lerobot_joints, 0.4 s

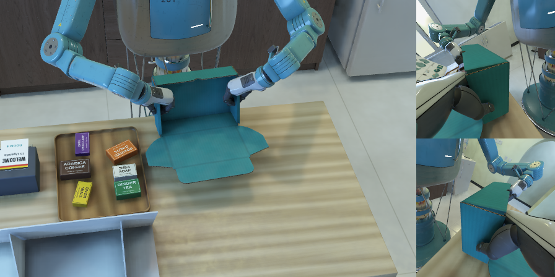R joints 48 31 -41 93 86 -91 -42, 416 -125 907, -27 0 -96, -1 100 0, 3, tips 16 35 124, 22 53 125, 9 53 125. L joints 47 29 -41 93 85 -91 -40, 415 113 909, -27 -1 -96, -1 100 0, 3, tips 16 -38 123, 21 -56 125, 7 -57 125. Torso joints 324. Base. Camera 1735 -355 2222, -66 19 -73, 23 97 5
{"right_j1.pos": 47.5, "right_j2.pos": 30.9, "right_j3.pos": -41.3, "right_j4.pos": 92.7, "right_j5.pos": 86.1, "right_j6.pos": -91.0, "right_j7.pos": -41.8, "right_grip.pos": 3, "right_thumb_x.pos": 15.9, "right_thumb_y.pos": 35.2, "right_thumb_z.pos": 123.8, "right_index_x.pos": 21.5, "right_index_y.pos": 52.8, "right_index_z.pos": 125.2, "right_middle_x.pos": 8.9, "right_middle_y.pos": 53.3, "right_middle_z.pos": 124.9, "left_j1.pos": 47.3, "left_j2.pos": 29.4, "left_j3.pos": -41.2, "left_j4.pos": 93.1, "left_j5.pos": 84.9, "left_j6.pos": -90.6, "left_j7.pos": -39.9, "left_grip.pos": 3, "left_thumb_x.pos": 16.0, "left_thumb_y.pos": -38.3, "left_thumb_z.pos": 123.5, "left_index_x.pos": 21.5, "left_index_y.pos": -56.0, "left_index_z.pos": 124.8, "left_middle_x.pos": 6.8, "left_middle_y.pos": -56.5, "left_middle_z.pos": 124.6, "t1.pos": 324.2, "forward.pos": 0.0, "left.pos": 0.0, "turn_left.pos": 0.0}

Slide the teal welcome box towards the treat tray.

{"right_j1.pos": 42.4, "right_j2.pos": 35.8, "right_j3.pos": -40.0, "right_j4.pos": 107.9, "right_j5.pos": 75.6, "right_j6.pos": -80.9, "right_j7.pos": -42.8, "right_grip.pos": 0, "right_thumb_x.pos": 21.7, "right_thumb_y.pos": 73.2, "right_thumb_z.pos": 102.8, "right_index_x.pos": 19.2, "right_index_y.pos": 27.4, "right_index_z.pos": 111.0, "right_middle_x.pos": 5.2, "right_middle_y.pos": 39.9, "right_middle_z.pos": 117.7, "left_j1.pos": 42.5, "left_j2.pos": 35.0, "left_j3.pos": -39.9, "left_j4.pos": 107.9, "left_j5.pos": 74.7, "left_j6.pos": -81.5, "left_j7.pos": -41.4, "left_grip.pos": 0, "left_thumb_x.pos": 20.3, "left_thumb_y.pos": -74.0, "left_thumb_z.pos": 103.0, "left_index_x.pos": 19.1, "left_index_y.pos": -30.1, "left_index_z.pos": 110.9, "left_middle_x.pos": 5.3, "left_middle_y.pos": -42.7, "left_middle_z.pos": 117.6, "t1.pos": 324.2, "forward.pos": 0.0, "left.pos": 0.1, "turn_left.pos": 0.0}
